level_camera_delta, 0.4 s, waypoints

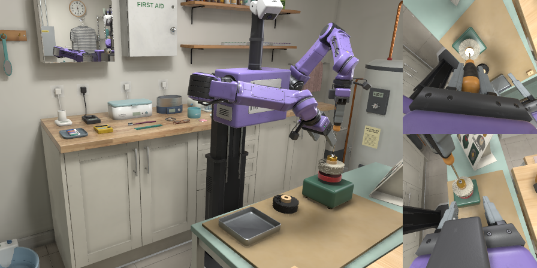R 461 349 1133, 58 71 40, 56 0 -83, 60. L 544 294 1233, 1 100 -1, -27 -1 -96, 30. Base. Camera 657, 1 29 96, 100 -2 0

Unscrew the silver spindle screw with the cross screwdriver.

R500500499 L501497500500502500491 B500500500
